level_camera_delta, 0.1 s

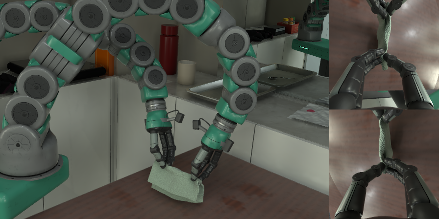R 111 528 975, -39 92 -8, 55 30 78, 0, tips 0 -5 146, 12 8 147, -12 11 145. L 23 528 1040, 19 86 -47, -55 -30 -78, 0, tips 0 5 146, 12 -7 147, -12 -10 146. Camera 1387, 2 33 94, 100 -5 0

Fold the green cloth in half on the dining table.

R512513517491500507500t500525485i500478489m500487494 L511513517492500506500t500476485i500520489m500517492
